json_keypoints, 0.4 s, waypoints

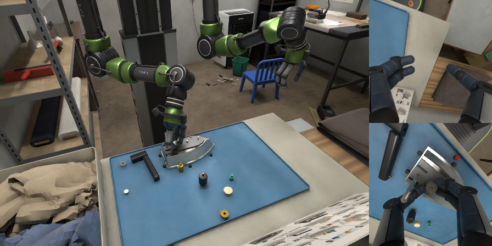R 379 -50 880, 0 0 -100, -70 72 0, 18, tips 0 -18 143, 12 17 145, -12 17 145. L 380 422 1018, 0 0 -100, -20 98 0, 60, tips 0 39 137, 12 -38 138, -12 -38 138. Base. Camera 975 -220 1419, -76 26 -59, 36 93 -4
{"right": {"points": [379.5, -49.7, 999.9, 392.2, -63.4, 879.9, 365.7, -36.2, 880.0], "thumb": [0.0, -18.1, 143.4], "index": [11.5, 17.2, 145.2], "middle": [-11.5, 16.5, 145.1]}, "left": {"points": [380.4, 421.9, 1138.2, 372.3, 460.8, 1018.2, 388.4, 382.6, 1018.3], "thumb": [0.0, 39.1, 136.7], "index": [11.5, -37.9, 138.0], "middle": [-11.5, -37.9, 138.0]}, "base": [0.0, 0.0, 0.000]}

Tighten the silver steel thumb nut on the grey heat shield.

{"right": {"points": [379.5, -49.0, 999.5, 396.3, -56.3, 879.4, 361.4, -42.7, 879.6], "thumb": [0.0, -17.9, 144.1], "index": [11.5, 17.1, 145.5], "middle": [-11.5, 16.7, 145.3]}, "left": {"points": [380.3, 421.9, 1138.3, 372.2, 460.6, 1018.3, 388.3, 382.7, 1018.4], "thumb": [0.0, 39.2, 136.8], "index": [11.5, -37.3, 137.6], "middle": [-11.5, -37.3, 137.7]}, "base": [0.1, -0.1, 0.000]}
